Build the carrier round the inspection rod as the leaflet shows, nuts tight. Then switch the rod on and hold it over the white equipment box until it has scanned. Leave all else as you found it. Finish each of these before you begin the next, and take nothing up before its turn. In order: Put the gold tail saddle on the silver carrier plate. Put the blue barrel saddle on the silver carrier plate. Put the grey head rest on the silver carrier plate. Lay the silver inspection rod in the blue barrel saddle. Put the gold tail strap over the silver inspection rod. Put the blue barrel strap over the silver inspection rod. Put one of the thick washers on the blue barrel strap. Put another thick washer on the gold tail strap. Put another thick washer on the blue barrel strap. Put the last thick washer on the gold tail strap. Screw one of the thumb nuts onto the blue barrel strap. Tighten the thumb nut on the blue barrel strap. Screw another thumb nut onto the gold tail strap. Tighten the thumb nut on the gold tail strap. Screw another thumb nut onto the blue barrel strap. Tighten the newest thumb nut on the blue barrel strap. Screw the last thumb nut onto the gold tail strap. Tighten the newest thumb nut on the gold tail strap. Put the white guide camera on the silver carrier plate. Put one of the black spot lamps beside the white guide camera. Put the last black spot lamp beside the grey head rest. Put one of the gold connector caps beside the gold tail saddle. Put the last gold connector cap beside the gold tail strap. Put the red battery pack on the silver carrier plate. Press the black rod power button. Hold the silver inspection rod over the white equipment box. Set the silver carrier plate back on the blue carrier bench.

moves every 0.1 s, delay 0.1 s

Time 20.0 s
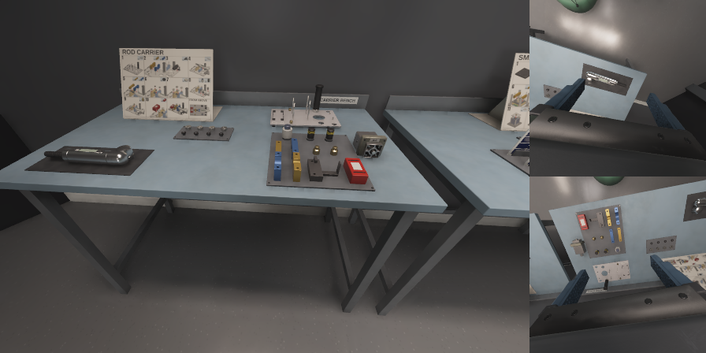C538 R513462398500600500400500499110e585442298 L348487348500600500400500499110e344463222 E500538

B527497489
B525497489
B524497490
B524497490
B522497491
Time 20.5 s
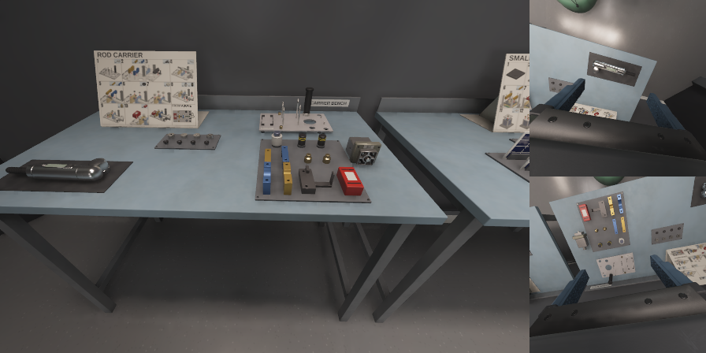C538 R513462398500600500400500499110e585442298 L348487348500600500400500499110e344463223 E500538

B521497491
B520497492
B519498493
B517498493
B516498493
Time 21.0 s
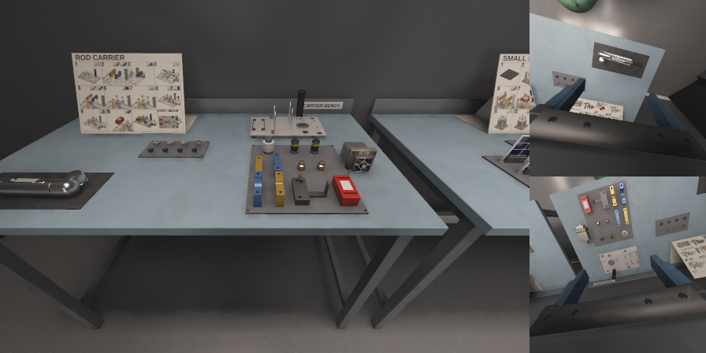C538 R513462398500600500400500499110e585442298 L348487348500600500400500499110e344463223 E500538

B515498494
B513498494
B512498495
B511499496
B509499496
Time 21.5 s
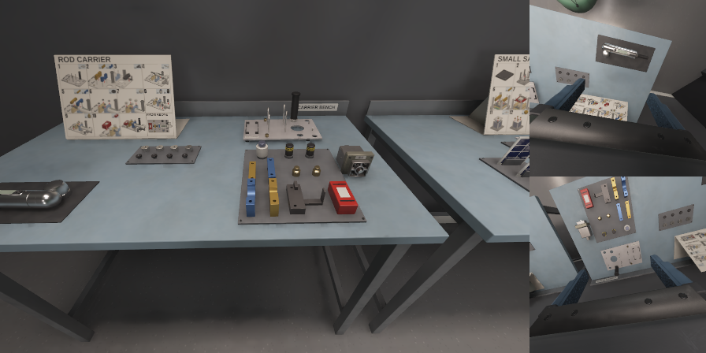C538 R513462398500600500400500499110e585442299 L348487348500600500400500499110e344463224 E500538

B507499497
B506499498
B505500498
B504500498
B503500499
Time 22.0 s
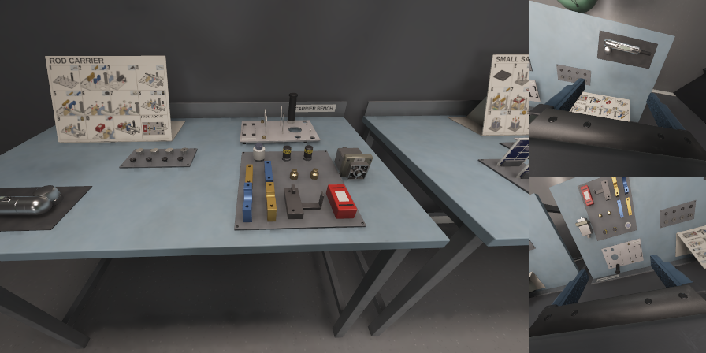C538 R513462398500600500400500499110e585442299 L348487348500600500400500499110e344463224 E500538

hold
hold
hold
hold
R502496499 L502496499
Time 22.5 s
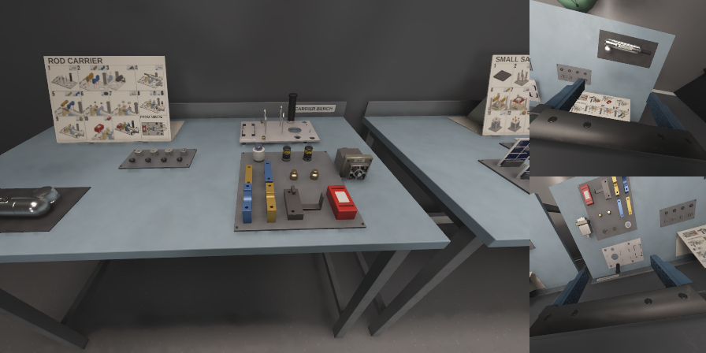C538 R513462398500600500400500499110e585442299 L348487348500600500400500499110e344463225 E500538

R502491500e494495507 L501490500e500492507
R501485499e495487507 L501484499e499484507
R501479498e495482507 L501478498e499479506
R502474497e493482507 L502473498e500478507
R502473498e492483508 L502472498e501478508
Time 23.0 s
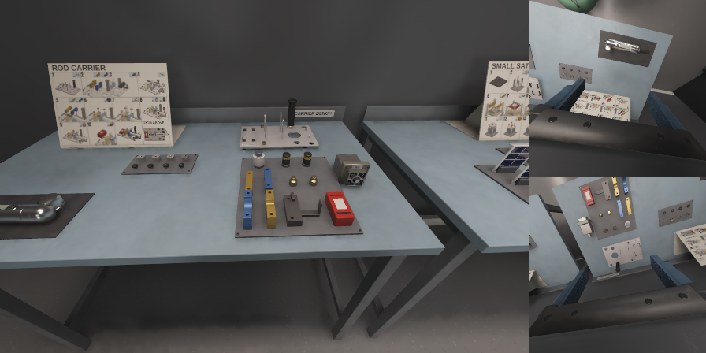C538 R513461398500600500400500499110e585443299 L348487348500600500400500499110e344464224 E500538

R501476499e493483508 L501476499e501479508
R501479499e493483507 L501478499e500479507
R501479499e494483507 L501478499e500480507
R501478498e494483507 L501478498e500480507
R502479498e495482507 L501479498e499480507
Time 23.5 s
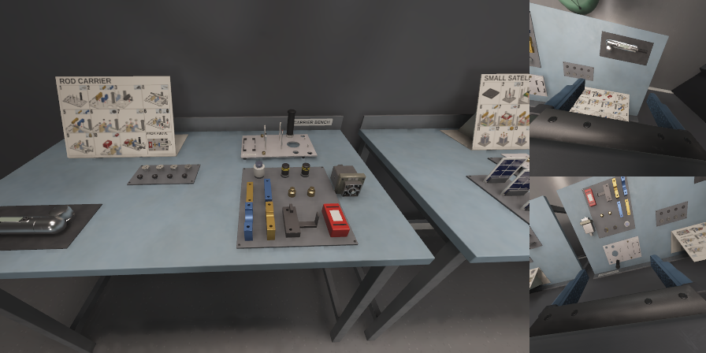C538 R513460398500600500400500499110e585443299 L348486348500600500400500499110e345463225 E500538

R502479498e495482507 L502479498e499479507
R502477498e494482507 L502476499e500478508
R502479498e493483507 L502477499e500479508
R502479499e493483507 L501478499e500480508
R501480499e494483508 L501479498e499480507
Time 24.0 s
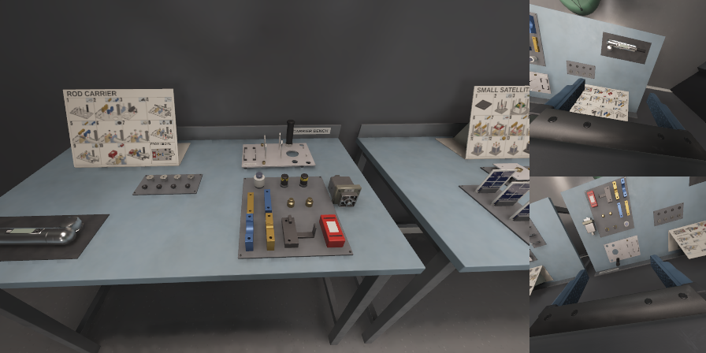C538 R513460398500600500400500499110e585443299 L348486348500600500400500499110e345463225 E500538

R501478498e494482508 L501478498e499479507
R502479498e494482507 L502480498e499480507
R502483498e495482507 L502483499e498481507
R502490498e496489507 L502489499e498487507
hold
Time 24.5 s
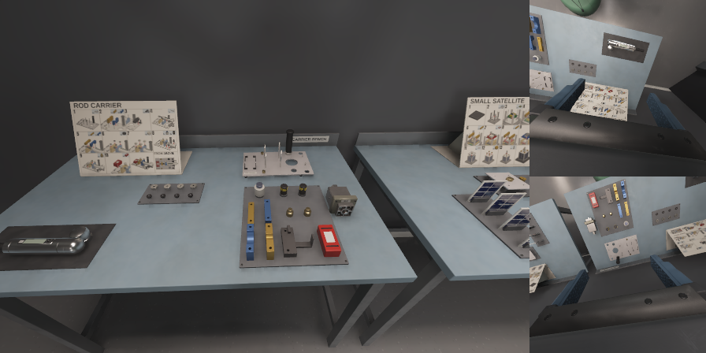C538 R513462398500600500400500499110e585443299 L348487348500600500400500499110e344463224 E500538

L501498499
hold
hold
hold
R501507494500500500460e504507510
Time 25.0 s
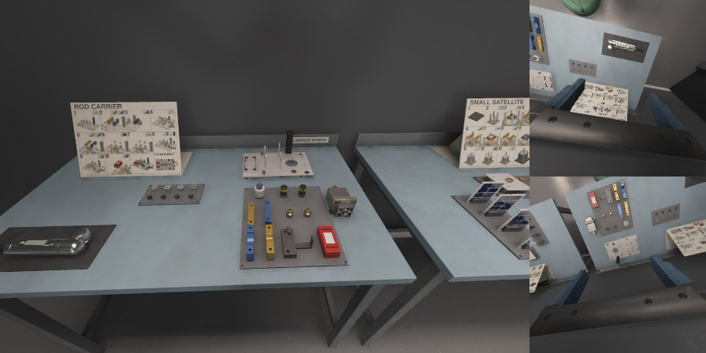C538 R513462398500600500400500499110e586442299 L348488348500600500400500499110e344463224 E500538

R500518490500500500460e514510512
R500531486500500500460e520511510
R499540482500500500460e526515512
R497545479500499500466
R497546479 L501498498
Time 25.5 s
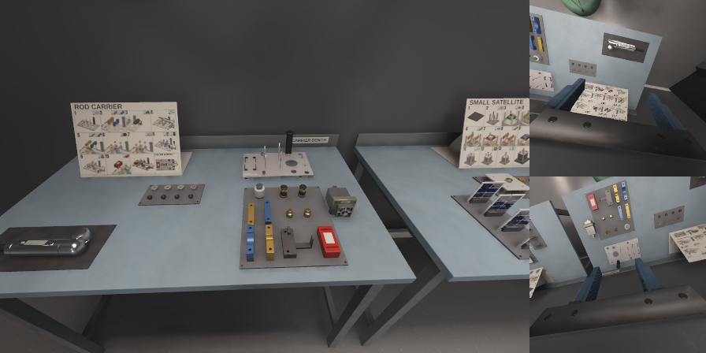C538 R512477392501600500400501499049e597446301 L348488348500600500400500499110e344463224 E500538

R496546478e515507503
R497545478500500501500
R497545478e519518514
R498546479
R499548480
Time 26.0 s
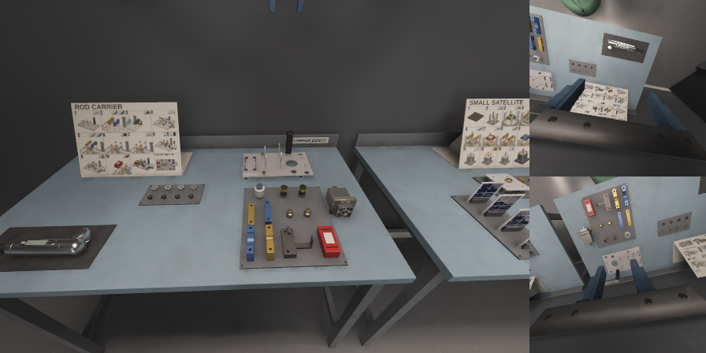C538 R510503381500600500400500498044e609451302 L348488348500600500400500499110e344463225 E500538

R498547479e507509508
R497546478500499500500e503507507
R497546477e502507508
R497546478e502508510
R498545479e500508512
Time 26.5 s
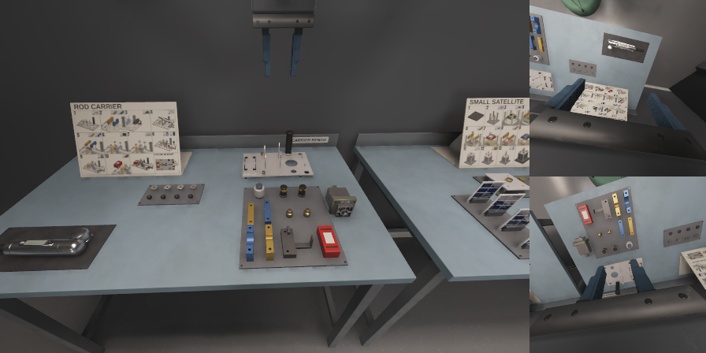C538 R508530370501600500400501497044e615456304 L348487348500600500400500499110e344463224 E500538

R498547480e498508513
R498548479e495508514
R497547479e493507514
R497546478500499501500e491507515
R497546478e490508516
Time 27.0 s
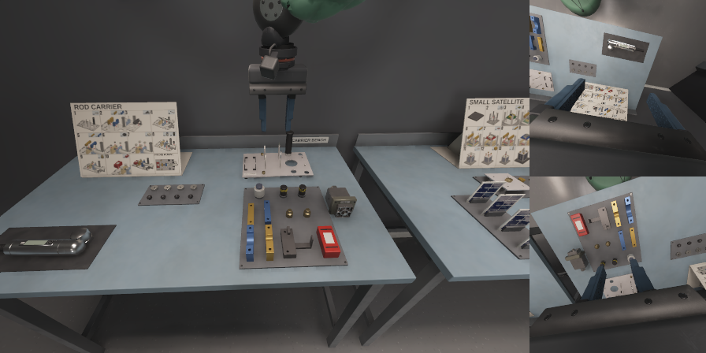C538 R506557359500600500400500497044e615459308 L348488348500600500400500499110e344463224 E500538

R497546478e487508518
R498547478e484508519
R498546480e482508520
R498546480e479509521
R497546479500499500500e476509522
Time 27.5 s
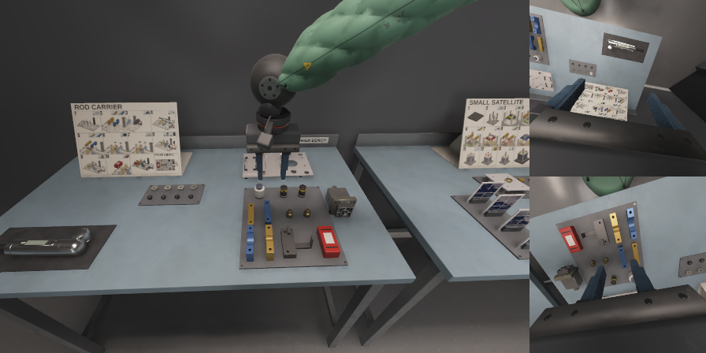C538 R504583348500600500400500496044e609462316 L348488348500600500400500499110e344463224 E500538

R497547478e472510523
R497545479e471510523
R498544480e479521529
R498541482e486530532
R500533488e488527527
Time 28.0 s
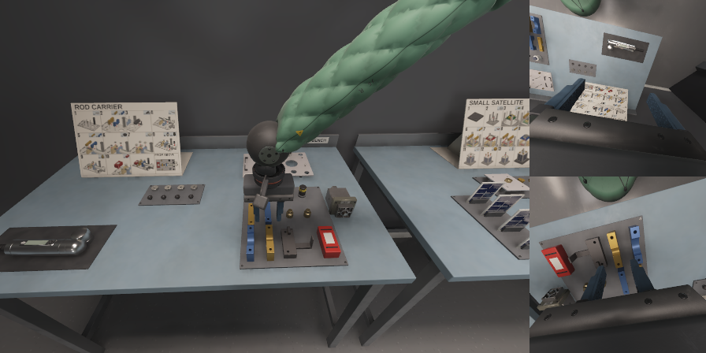C538 R502608337500600500400500496044e597467327 L348488348500600500400500499110e344463225 E500538

R501523494e494523521
R500511497e499517514
hold
hold
R501498499
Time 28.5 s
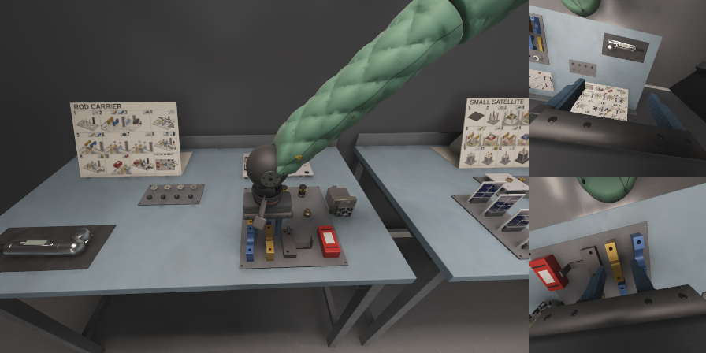C538 R501617335500600500400500496044e594476335 L348487348500600500400500499110e344463224 E500538

hold
hold
R502498500
R503498499
hold
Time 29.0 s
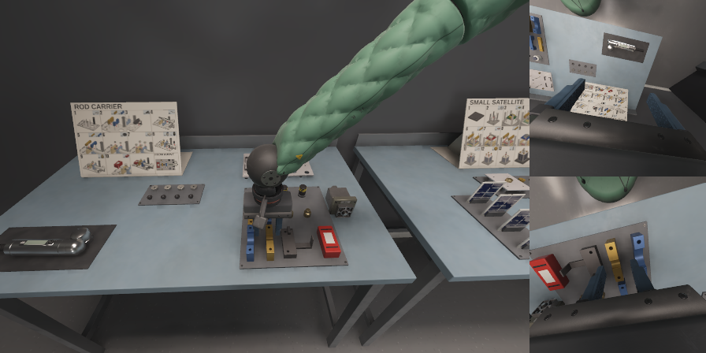C538 R502617335500600500400500496044e594476335 L348488348500600500400500499110e344463224 E500538

hold
hold
hold
R503504503e508517510
R505510507e515529517
R506516507e510530518
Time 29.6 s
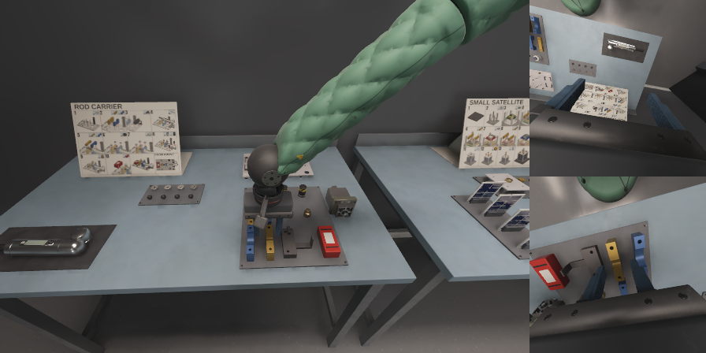C538 R502617336500600500400500495044e597478336 L348488348500600500400500499110e344463225 E500538

R504520504e506532519
R502522500e505535519
R500521499e500528517
R500517499e496520513
R501513499e501522511
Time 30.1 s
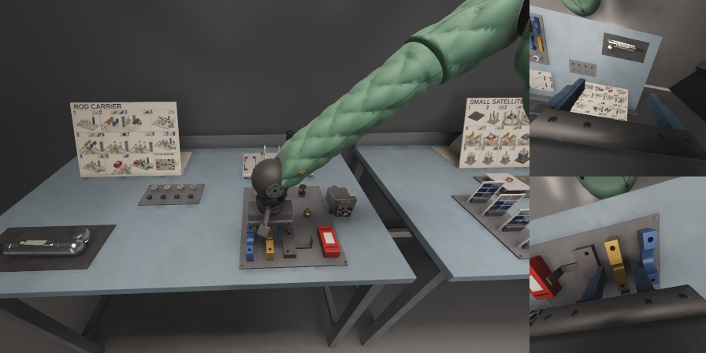C538 R503629338500600500400500496044e601493344 L348487348500600500400500499110e344463224 E500538

R501507499e504518508
hold
R501499499
R501499499500500500460
R501499499500500500460
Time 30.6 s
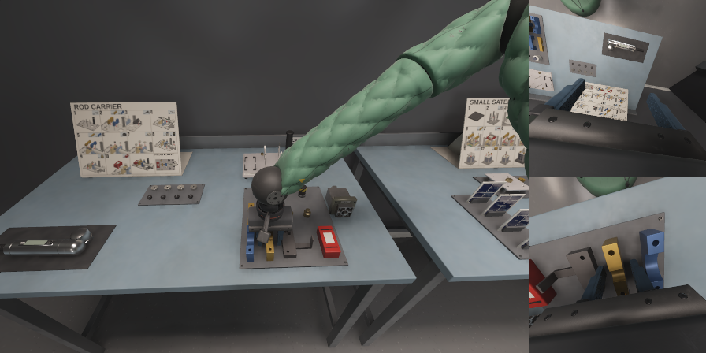C538 R503633338500600500400500496044e601499347 L348487348500600500400500499110e344463224 E500538

R501499499500500500460
R501499499500500500480
hold
hold
hold
R501490499
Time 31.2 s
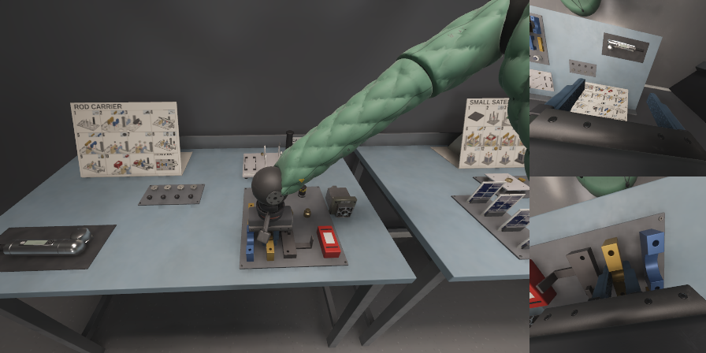C538 R504633338500600500400500496020e602499347 L348487348500600500400500499110e344463224 E500538

R501479501
R500469509
R500465520e512488489
R499472533e509495494
R499483543e505505501
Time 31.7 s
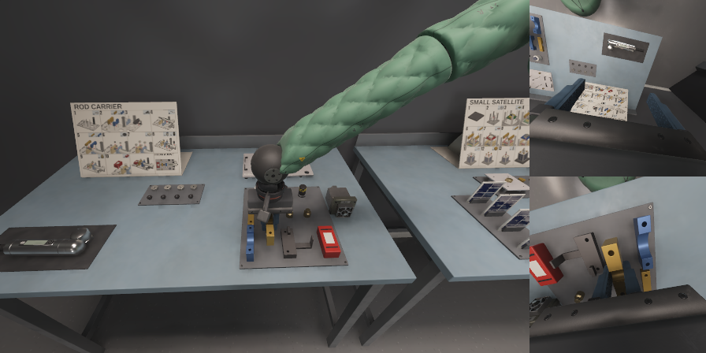C538 R503620345500600500400500495020e606493342 L348487348500600500400500499110e344463224 E500538

R499490549500499500500e502510505
R499491550e499511507
R499491549e497512508
R499491548e495512509
R498491547e492513510
